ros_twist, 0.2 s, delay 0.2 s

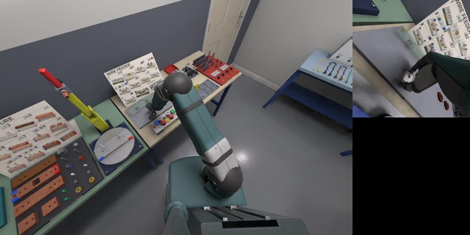R 560 341 33, 12 -12 -99, 69 72 0, 17, tips 15 24 124, 15 69 126, 6 44 74. Base. Head -2 57. Camera 10 171 804, 54 -1 -84, -3 -100 0

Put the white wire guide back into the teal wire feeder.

twist: {linear: {x: 0.000, y: 0.000, z: 0.000}, angular: {x: 0.00, y: 0.00, z: 0.00}}
gripper: {position: 0.000}
thumb: {thumb_x: 0.004, thumb_y: 0.049, thumb_z: -0.015}
index: {index_x: 0.009, index_y: -0.038, index_z: -0.019}
middle: {middle_x: 0.004, middle_y: 0.000, middle_z: -0.013}
cmd_vel: {linear: {x: 0.000, y: 0.000}, angular: {z: 0.00}}
head: {pan: 0.00, tilt: 0.00}
